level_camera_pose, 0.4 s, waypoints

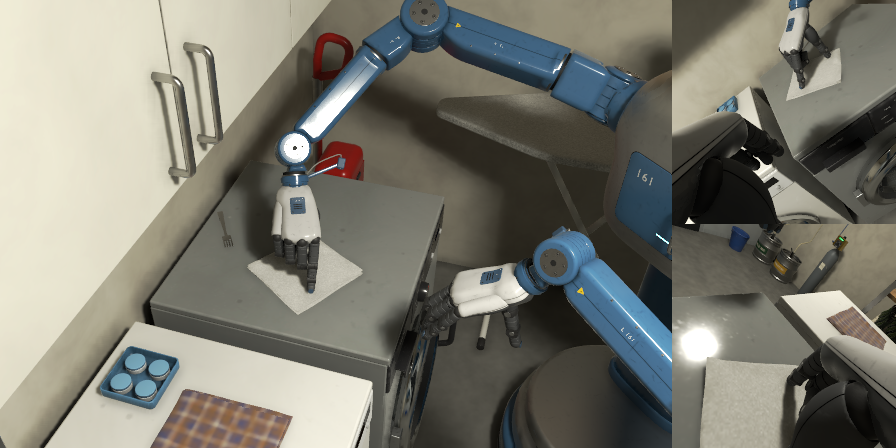R -66 1174 1263, 1 100 -2, 9 -2 -100, 98, tips 21 -17 175, 22 143 178, 9 62 106, -15 57 94, -30 56 85. L 267 1057 948, -1 100 0, 95 1 -31, 136, tips 21 16 175, 30 -149 177, 6 -149 178, -18 -150 173, -40 -147 146. Camera 2044, 0 64 77, 100 0 0
R484794566501600498509498400098t500500500i500500500m500500500r500500500l500500500 L567764487499600500595501469136t500500500i500500500m500500500r500500500l500500500

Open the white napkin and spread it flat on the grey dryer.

R492794564502600498523497403096t500501500i500505498
